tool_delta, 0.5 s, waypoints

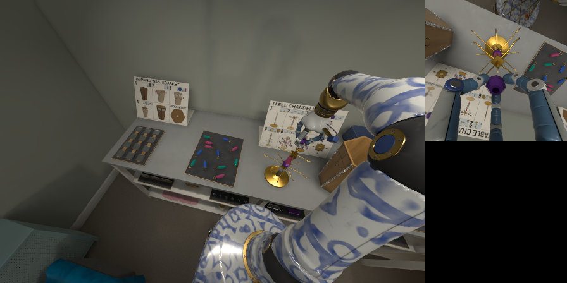R 373 469 374, 0 100 0, -92 0 40, 30, tips 0 -23 146, 20 11 146, -20 11 146. Base. Head 20 52. Camera 1607, 0 79 62, 100 0 0

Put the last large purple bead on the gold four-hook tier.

R518494509499495500485t500506498i494495497m507495497 B500500500
